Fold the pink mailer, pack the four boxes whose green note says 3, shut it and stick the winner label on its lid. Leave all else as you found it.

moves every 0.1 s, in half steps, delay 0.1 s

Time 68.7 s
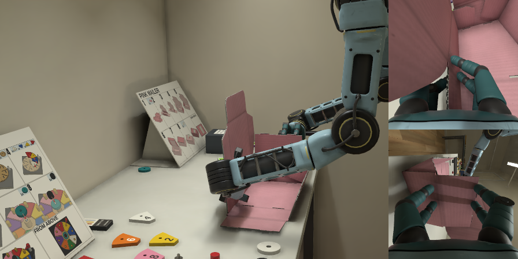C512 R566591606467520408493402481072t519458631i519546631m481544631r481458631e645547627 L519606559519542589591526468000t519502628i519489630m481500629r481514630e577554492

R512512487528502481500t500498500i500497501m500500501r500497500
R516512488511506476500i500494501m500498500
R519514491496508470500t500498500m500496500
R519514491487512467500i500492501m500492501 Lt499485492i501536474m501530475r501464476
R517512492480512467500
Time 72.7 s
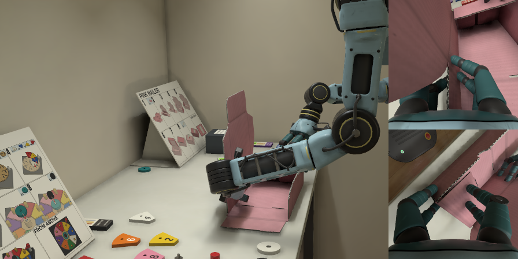C512 R566600595463588469428452449050t519465631i519531630m481532630r481466631e663545614 L519606559519542589591526468000t519502628i519489630m481500629r481514630e577554492

R495504496513496491500i500501500m500501500r500501500
Rt499500500i500502501m500503501r500501500
Ri500503501r500501500
Rm500503501r500501500
Rr500500501
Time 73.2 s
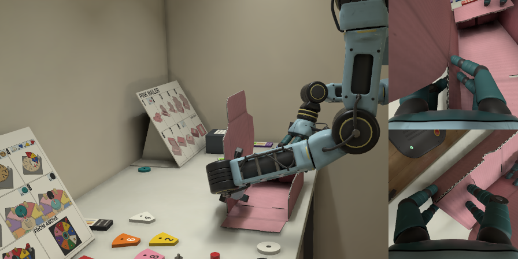C512 R566601594468592476427460445052t519465631i519533631m481533631r481465631e660547613 L519606559519542589591526468000t519502628i519489630m481500629r481513630e577554492

R496504499504500495500t500500501m500501500r500501500
R497512497511500484500t501500500i500499500m500499500r500501500
R495518496520500475500t500503500i500496500m500496500r500504500
R496522499524498467500t500507499i500490498m500491499r500509499
R499522502524496467500t500503499i500495499m500495499r500505499
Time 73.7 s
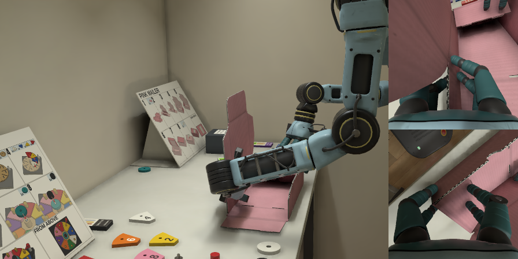C512 R566602594477596483424471442050t519466631i519531631m481532631r481466631e656549612 L519606559519542589591526468000t519502628i519489630m481500629r481514630e577554492

R504522507520490473500t500498500i500503500m500501500r500499500
R506520514516482480500t500497501
R507514519509470490500t500495501i500507501m500504501r500495501
R502510521503462497500t500502500i500501500m500499500r500500501
R497508518498458499500i500499500r500501500
